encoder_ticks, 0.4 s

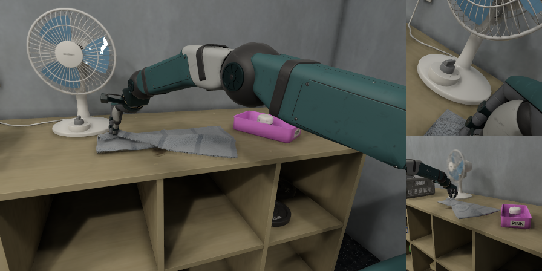R joints -21 72 34 23 20, 846 325 718, 17 29 -94, 98 7 20, 0, tips 11 45 123, 20 44 123, 3 58 126. Torso joints 399. Camera 14 336 993, 88 -34 -34, -35 -94 4
1812,2869,2436,2307,2278,0,11,45,123,20,44,123,3,58,126,399

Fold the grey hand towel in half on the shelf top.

1814,2911,2371,2326,2278,0,19,73,109,19,29,114,5,46,120,399
